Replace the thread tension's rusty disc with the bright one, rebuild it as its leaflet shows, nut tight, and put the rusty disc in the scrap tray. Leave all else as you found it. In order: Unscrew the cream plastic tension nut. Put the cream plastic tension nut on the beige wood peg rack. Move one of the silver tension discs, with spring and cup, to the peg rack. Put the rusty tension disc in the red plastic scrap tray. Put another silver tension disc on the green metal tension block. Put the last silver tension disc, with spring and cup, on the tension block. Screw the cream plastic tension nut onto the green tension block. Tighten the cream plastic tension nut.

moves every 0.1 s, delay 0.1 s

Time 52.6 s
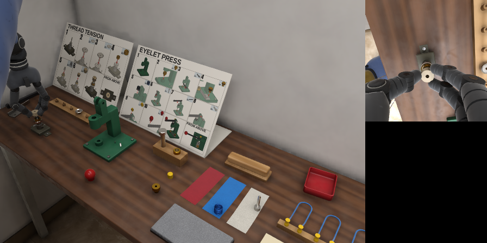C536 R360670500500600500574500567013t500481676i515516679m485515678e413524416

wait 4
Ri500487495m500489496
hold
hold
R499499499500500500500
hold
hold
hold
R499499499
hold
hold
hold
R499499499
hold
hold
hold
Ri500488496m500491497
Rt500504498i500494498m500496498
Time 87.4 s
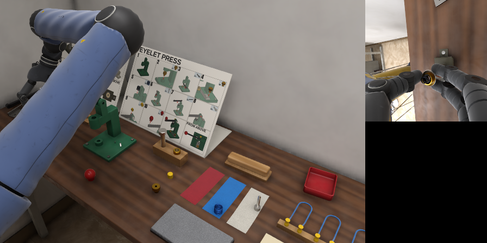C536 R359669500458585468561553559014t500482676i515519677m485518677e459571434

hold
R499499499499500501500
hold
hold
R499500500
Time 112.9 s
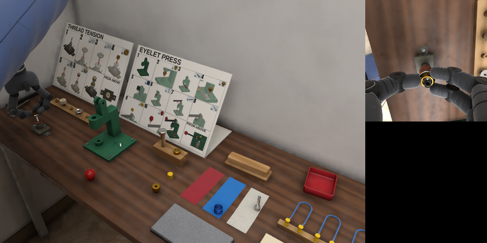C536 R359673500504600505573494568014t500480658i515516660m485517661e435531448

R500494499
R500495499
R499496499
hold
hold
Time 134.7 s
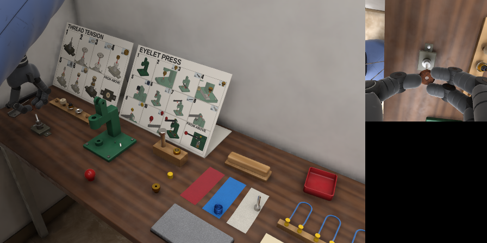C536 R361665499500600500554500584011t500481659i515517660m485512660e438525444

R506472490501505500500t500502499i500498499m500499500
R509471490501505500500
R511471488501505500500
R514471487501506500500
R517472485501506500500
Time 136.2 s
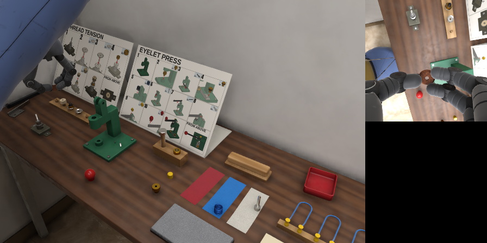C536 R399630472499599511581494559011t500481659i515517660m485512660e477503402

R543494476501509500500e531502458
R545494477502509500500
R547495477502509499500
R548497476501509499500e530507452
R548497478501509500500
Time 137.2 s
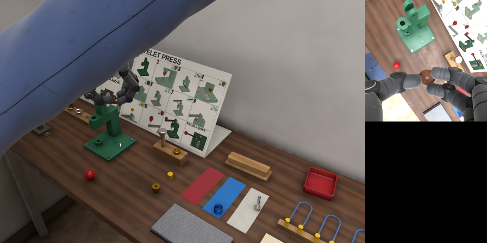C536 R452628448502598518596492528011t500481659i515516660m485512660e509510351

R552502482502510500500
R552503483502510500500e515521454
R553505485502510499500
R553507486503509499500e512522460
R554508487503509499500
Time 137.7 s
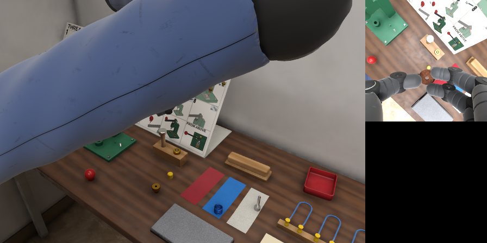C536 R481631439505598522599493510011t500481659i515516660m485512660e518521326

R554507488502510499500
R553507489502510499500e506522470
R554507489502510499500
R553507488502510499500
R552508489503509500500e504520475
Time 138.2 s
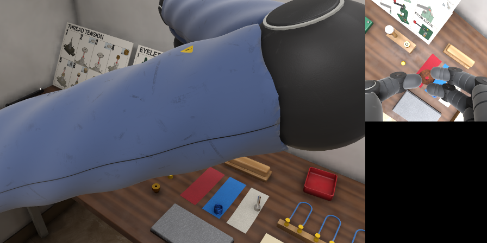C536 R511636433508597524599493492011t500481659i515516660m485512660e522532308

R551511490503509499500
R550512491502509499500
R549512493502509499500
R547511494502509499500e502514491
R546511494502509499500
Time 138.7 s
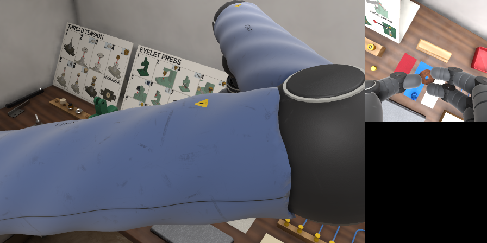C536 R539642428512596527597495476011t500481659i515516660m485512660e524542298

R544510495503508499500e505523493
R544511495503508499500
R543512496502508499500
R540512498502508499500
R538512500502508499500
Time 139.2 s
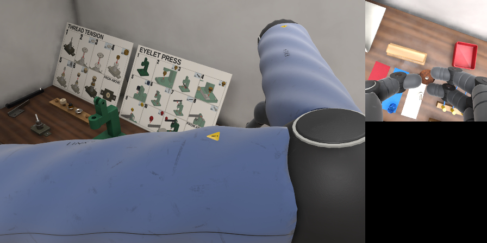C536 R563650425515595528592497462011t500481659i515516660m485512660e525550296

R536513501502507499500
R535513501502507499500
R534514500502507499500
R532514501502506499500
R529514503502506499500
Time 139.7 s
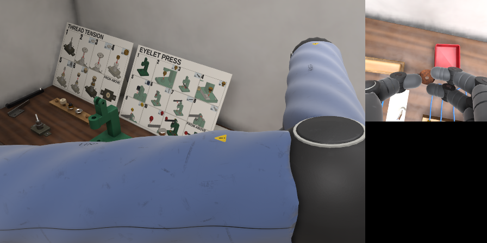C536 R583658424518594528586498450010t500481659i515516660m485512660e527555300

R526514504502506499500
R524515504502506499500
R522515504502505499500e504507515
R520514505502505499500
R517514506502504499500
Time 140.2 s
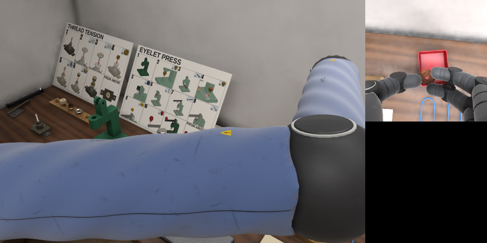C536 R598667426521593529581500441010t500481659i515516660m485512660e529559306

R514514506502504500500
R508508504
hold
R498498500500500499500
hold
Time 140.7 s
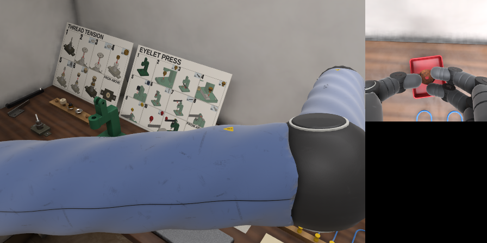C536 R604672428522593530578501438010t500481659i515516660m485512660e530561311

hold
hold
R498498500
R498497500
hold
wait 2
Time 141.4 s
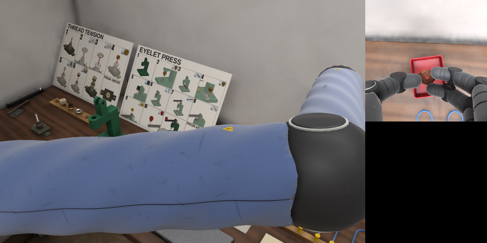C536 R603672428523593530578501438010t500481659i515516660m485512660e530561311

R498493500497501499500
R497488499494501498500
R496483499491502497500
R495482497489502496500
R495480496487502496500
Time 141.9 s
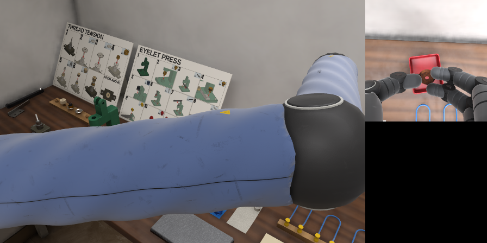C536 R603668427526594521577493436010t500481659i515516660m485512660e530558315

R495479494486503496500
R494478494485503495500
R493479493484503495500
R492479491484503495500
R491480489484503495500e492483540
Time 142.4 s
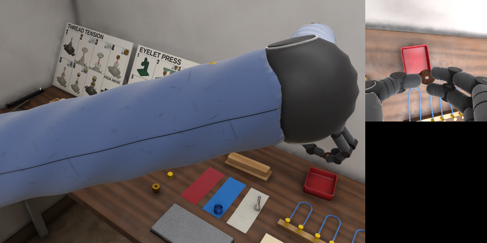C536 R601658423534594496573471438010t500481658i515516660m485511660e528548329

R492482487484503495500
R492483488485503495500
R492486487486503496500
R492489488487503496500e493494531
R493491489489502497500e491490531
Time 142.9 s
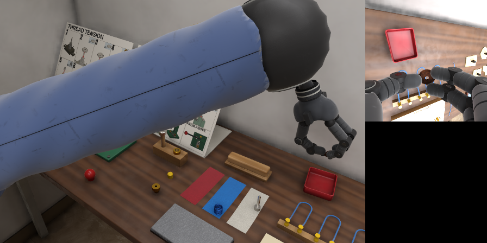C536 R597650415540587471567451444010t500481658i515516660m485511660e524540344

R494492491491502497500e490488528
R496493494
hold
R499499498499500500500
R499499499499500500500
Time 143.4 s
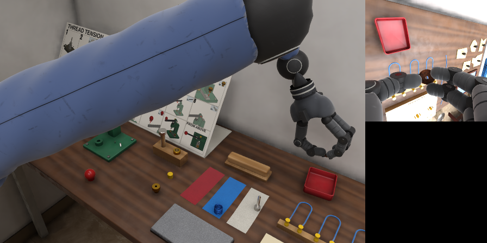C536 R596648412542582462564443448010t500481658i515516660m485511660e521534352

R498499501
R500500503501500501500
R502503505503500502500
R503506506505500503500
R503507507506499503500
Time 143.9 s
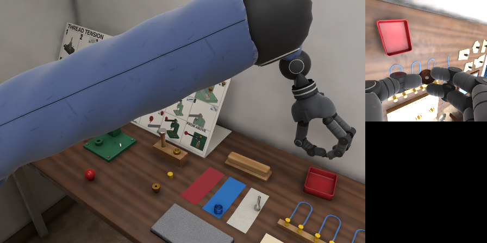C536 R597650414541584464565446447010t500481658i515516660m485511660e521535353

R504508508507499503500
R504509509507499504500
R505511509508499504500
R505512508508499504500
R504514508509498505500
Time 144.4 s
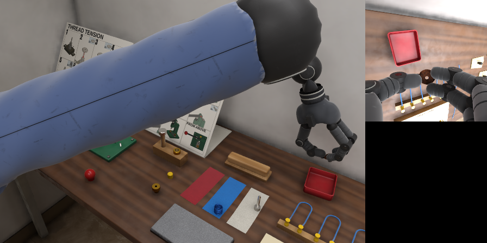C536 R600656419535590475569457442010t500481658i515516660m485511660e523540349

R504515508509498505500
R504516506509499505500
R503516506510499505500e506516487
R503517505510499505500
R503517504509499505500
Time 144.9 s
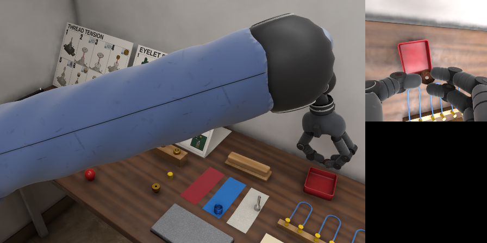C536 R602666423526596490574474438010t500481658i515516660m485511660e526546343

R502516503509498504500
R502516503509498504500
R502515502509499504500e507524484
R501514501508499504500e507528484
R501514500507499504500
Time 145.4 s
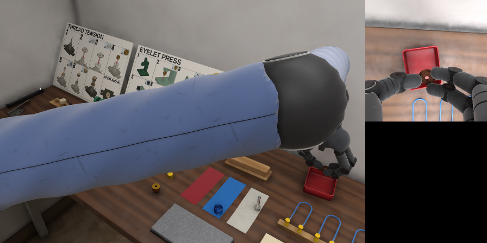C536 R604675425518598505577489437010t500481658i515516660m485511660e529555334

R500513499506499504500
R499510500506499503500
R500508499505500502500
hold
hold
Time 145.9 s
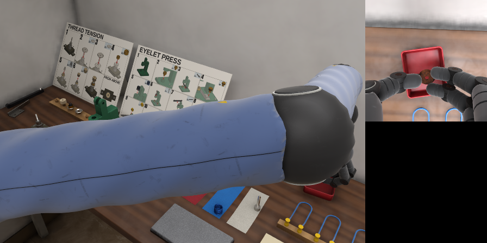C536 R605682425513598515578500437010t500481658i515516660m485511660e531563328

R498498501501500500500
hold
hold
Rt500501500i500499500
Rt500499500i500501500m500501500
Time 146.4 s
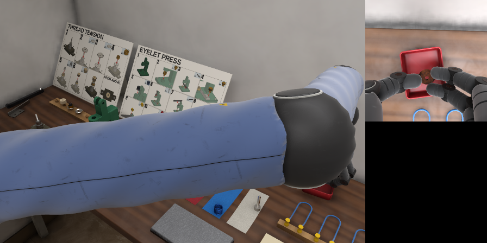C536 R605682426512598516578500437010t500481658i515516660m485511660e531563327

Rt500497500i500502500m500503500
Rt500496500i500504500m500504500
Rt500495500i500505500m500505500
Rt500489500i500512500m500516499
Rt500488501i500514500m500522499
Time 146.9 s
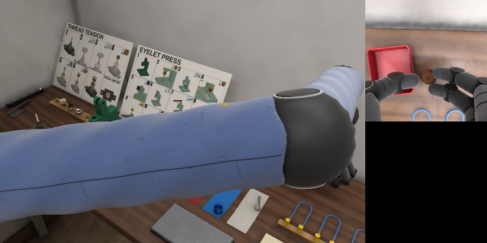C536 R605682426512598516578500437019t500477659i515521660m485516660e531563327

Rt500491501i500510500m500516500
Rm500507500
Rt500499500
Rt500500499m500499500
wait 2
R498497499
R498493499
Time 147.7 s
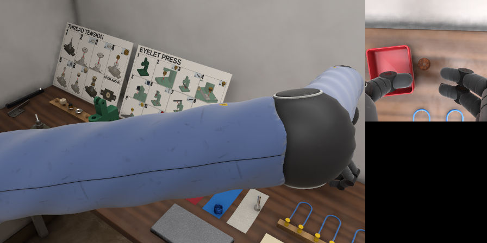C536 R605682426512598516578500437044t500466659i515532660m485533660e531563327

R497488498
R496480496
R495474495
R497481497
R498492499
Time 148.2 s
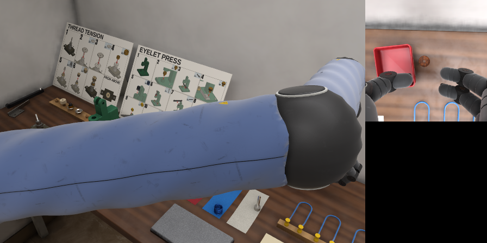C536 R604675424513598516578500437044t500466659i515532660m485532660e530560324

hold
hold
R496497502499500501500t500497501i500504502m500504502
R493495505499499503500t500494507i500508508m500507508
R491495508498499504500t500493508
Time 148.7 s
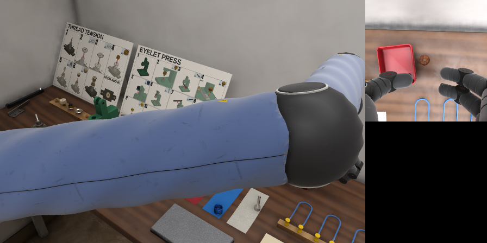C536 R603673424512598515578501437045t500466659i515533660m485533660e530559324

R490497510498500505500i500504505
R489500512497500505500
R490502512497500505500t500498501
R490504512497499506500t500499500
R492506510497499506500t500500499
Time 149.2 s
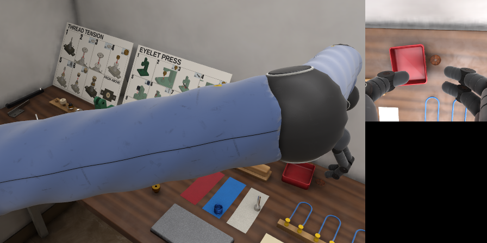C536 R598673430503599512578505437059t500459667i515540668m485540668e530559335

R494508509497500505500t500501499
R496509506498500505500
R497509503498500504500
R498507502498500503500
R498503501
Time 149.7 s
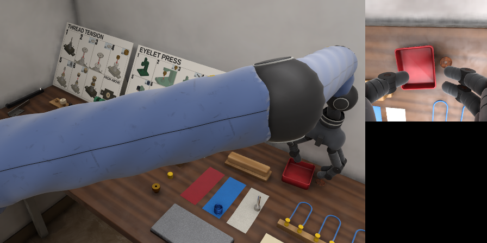C536 R596679434493600507578510438058t500459666i515540668m485540668e529562348

hold
hold
hold
hold
R501501498
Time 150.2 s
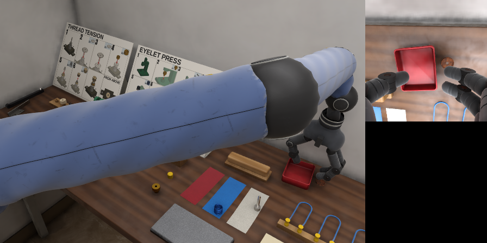C536 R596680434492599506577510438058t500459666i515540668m485540668e529563350

R503504496
R504508495
R503509496
R501510498
R499509499
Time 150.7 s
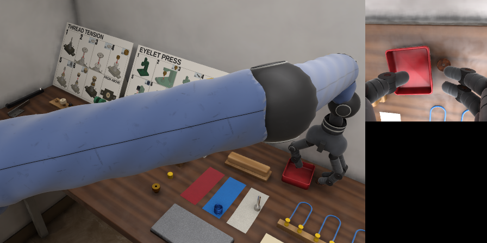C536 R598684432492599506577510438058t500459666i515540668m485540668e529566351

hold
R499500500
hold
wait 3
R498499500
R498500500
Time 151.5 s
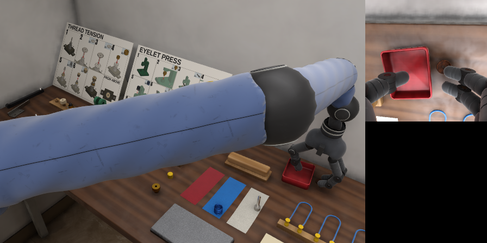C536 R598687432492599506577510438058t500459666i515540668m485540668e529567351

R498501499
R498500499
R498500499
R498500500
R498500500
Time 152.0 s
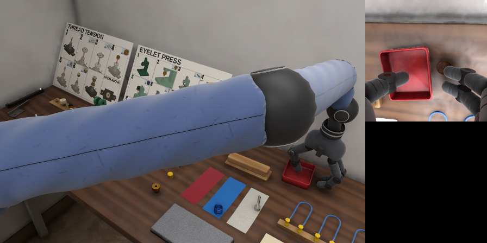C536 R598688432492599506577510438058t500459666i515540668m485540668e529568351

R498500500
R498501499
R498501499
R498500499
R498500500
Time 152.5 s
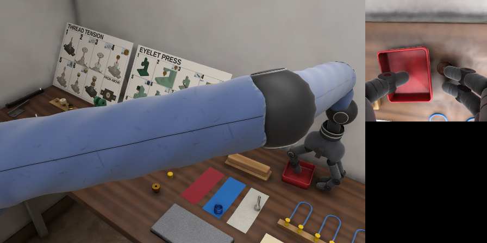C536 R598689432492599506577510438058t500459666i515540668m485540668e529569351

R498501500
R498501499
R499501499
R498498500
R498497500
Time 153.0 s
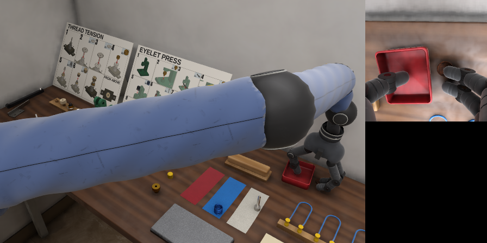C536 R598690432492599506577510438058t500459666i515539667m485540668e529569351

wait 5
R498499500
R499499499
R500499498
R502500497
R503499496
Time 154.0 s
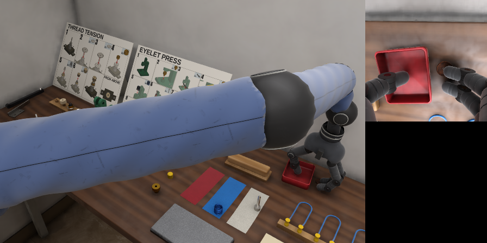C536 R598690432492599506577510438058t500459666i515539667m485540668e529569351

R504499495i500502501
R505499494
R505500494i500503501
R505500494
R505499494i500504502
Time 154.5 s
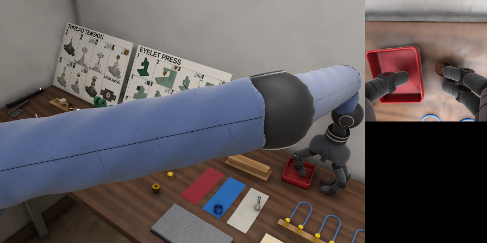C536 R601690430492599506577510438057t500459666i515537667m485540668e529570352

R504499495
R503500496i500505502
R501500497
Ri500506502
R499500499500500501500
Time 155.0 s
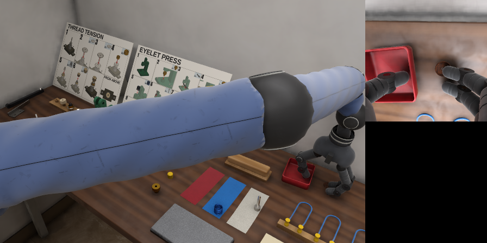C536 R604690428492600506578510438057t500459666i515538667m485540668e529570352

Ri500506502
R498500499i500506502
Ri500506502
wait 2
Ri500506503
hold
R500499497500501500500
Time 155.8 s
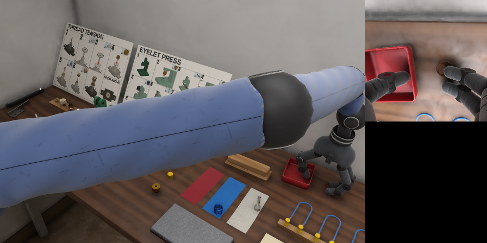C536 R604690428492599506578510438058t500459666i515540668m485540668e529570352

R502499495500503501500
R503499493501504501500
R503500493500505501500
R504500491500506500500
R504499492500506500500
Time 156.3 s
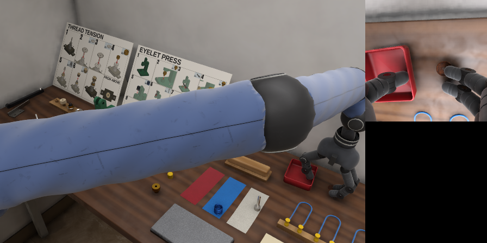C536 R606690426492599506574510433059t500459666i515540669m485540668e529571351

R505499490500506501500i500504501
R506500491500506501500
R506500490500507500500
R506499490500507500500
R506499489501507500500
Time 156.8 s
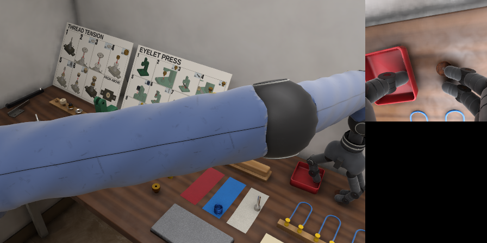C536 R610690421493600507566510425059t500459666i515541668m485540668e530572349

R505500491501507500500
R505500491500506501500i500503500
R504500492500506501500i500502500
R504500492500506500500
R504499492500505500500
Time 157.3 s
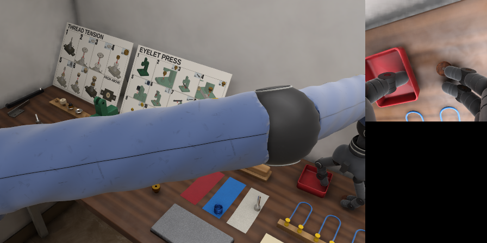C536 R613690416494599508556510418059t500459666i515540668m485540668e530573347

R503499494500504500500
R502499495500504500500i500502501
hold
hold
hold
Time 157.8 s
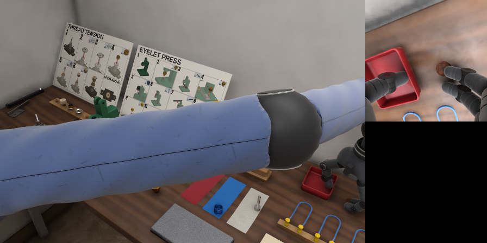C536 R615690414494599508552510415059t500459666i515540668m485540668e531574345

R497495500
R497493500
R497489500i500500501
R498486499i500498499
R499484499
R500484498i500498499
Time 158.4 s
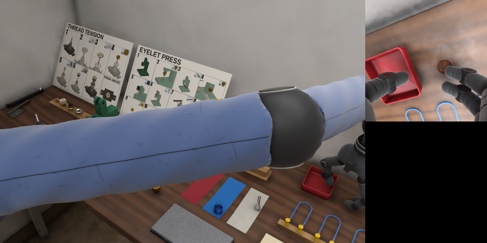C536 R615686414494599509552510415059t500459666i515542669m485540668e531572344

R502487496
R503491495
R501495496
hold
hold
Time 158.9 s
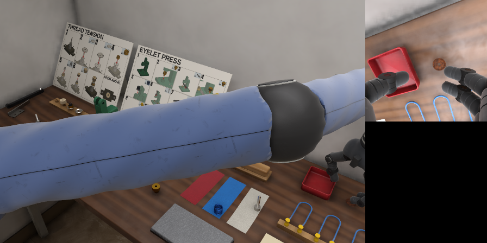C536 R617681413494599509552511415058t500459666i515540668m485540668e530570345

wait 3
R498498499
hold
hold
R497498499
hold
R498497499t500502498i500496494m500496494
R501497499500501500500t500511492i500488492m500488492
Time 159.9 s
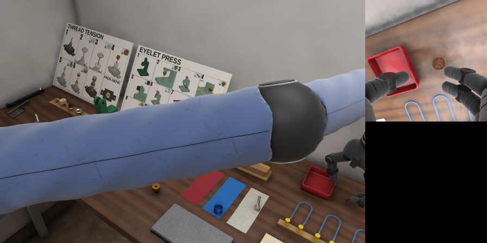C536 R616681413494599509552510415058t500459666i515540668m485539668e530569344

R503498498499502499500i500488493
R505499496498503499500t500509495i500490497m500490497
R505500496498503499500i500494499
R505503496498503498500t500502500
R504506496497504498500t500503500
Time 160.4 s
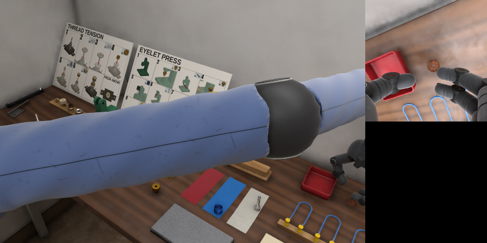C536 R619682411495600507548508413032t500471659i515525660m485526660e530570347

R504508496497504498500
R502509498498504498500
R500509499498504498500
R499507499498503499500
R499505499498503499500
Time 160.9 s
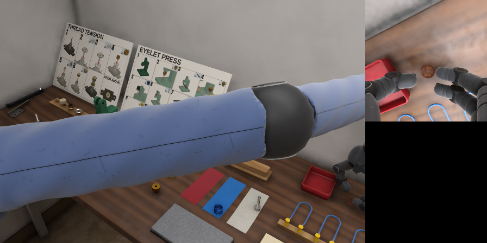C536 R622687410498600503542503409029t500474658i515525660m485525660e530574351

R498504499
R497502499499501499500
hold
hold
R498498499
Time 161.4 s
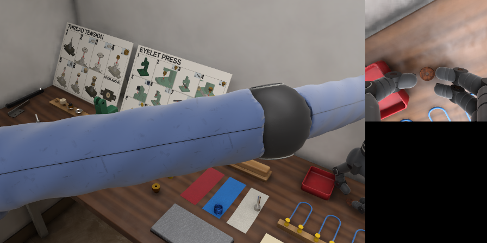C536 R622689410499600501540501408029t500474658i515525660m485525660e529575353

R498499499
R498500499
R499502499
R499503499
R498503499
R498501499
